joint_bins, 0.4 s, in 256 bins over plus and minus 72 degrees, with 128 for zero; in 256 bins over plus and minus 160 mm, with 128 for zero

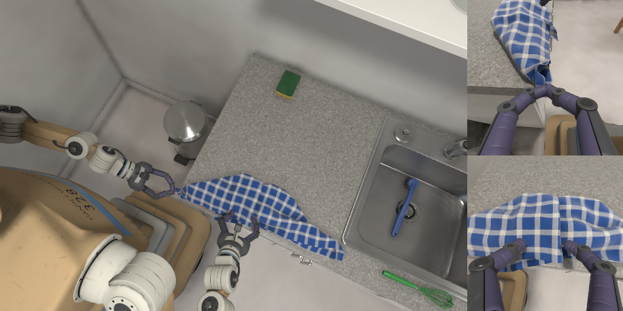R joints -52 15 27 130 -31 -24 121, 245 -383 976, 74 7 -67, 9 -100 0, 55, tips 0 -36 146, 0 35 147. L joints 32 12 -88 91 -17 -21 125, 230 -133 937, 8 -81 -58, -100 -9 0, 0, tips 0 5 144, 0 -2 143. Torso joints 679. Camera 142 -389 1956, 27 12 -96, 43 -90 1

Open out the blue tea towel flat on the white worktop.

131 126 126 124 129 128 124 114 128 127 128 128 128 128 128 128 128 128 128 128 128 0 128 128 128 128 128 128 128
